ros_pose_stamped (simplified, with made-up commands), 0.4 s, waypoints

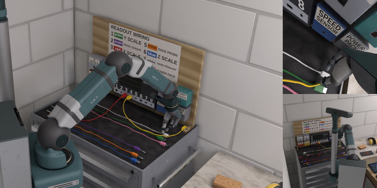R 640 183 17, -33 -11 -94, 90 28 -35, 17, tips 12 9 125, 20 42 116, 5 40 64. Base. Camera -255 -1235 1118, 41 78 -48, 90 -43 6
pose: {position: {x: 0.6398, y: 0.1832, z: 0.0172}, orientation: {x: -0.583, y: -0.793, z: 0.143, w: 0.101}}
gripper: {position: 0.0166}
thumb: {thumb_x: 0.0120, thumb_y: 0.0091, thumb_z: 0.1246}
index: {index_x: 0.0199, index_y: 0.0415, index_z: 0.1161}
middle: {middle_x: 0.0051, middle_y: 0.0399, middle_z: 0.0638}
base: {forward: 0.0000, left: 0.0000, turn_left: 0.000}

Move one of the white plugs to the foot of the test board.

pose: {position: {x: 0.6398, y: 0.1836, z: 0.0079}, orientation: {x: -0.582, y: -0.795, z: 0.139, w: 0.098}}
gripper: {position: 0.0160}
thumb: {thumb_x: 0.0117, thumb_y: 0.0084, thumb_z: 0.1246}
index: {index_x: 0.0199, index_y: 0.0417, index_z: 0.1162}
middle: {middle_x: 0.0050, middle_y: 0.0395, middle_z: 0.0644}
base: {forward: 0.0002, left: 0.0000, turn_left: 0.000}
